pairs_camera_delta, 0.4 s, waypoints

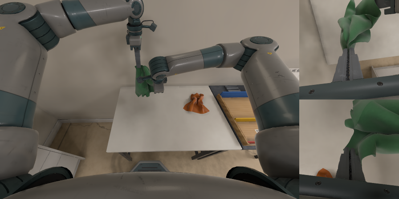R 45 -72 639, 4 19 98, -10 -98 19, 2. L -66 -206 594, 0 61 79, 2 79 -61, 3. Base. Head 0 52. Camera 715, 0 -61 -79

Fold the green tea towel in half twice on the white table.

R: position x=+5 y=-25 z=-41 rotation rx=-3.3 ry=+1.2 rz=+19.1 grip=-1 | L: position x=+0 y=+0 z=+0 rotation rx=+0.0 ry=+0.0 rz=-0.1 grip=-1 | base forward=+0 left=+0 turn_left=+0.0 | head pan=+0.1 tilt=+0.0
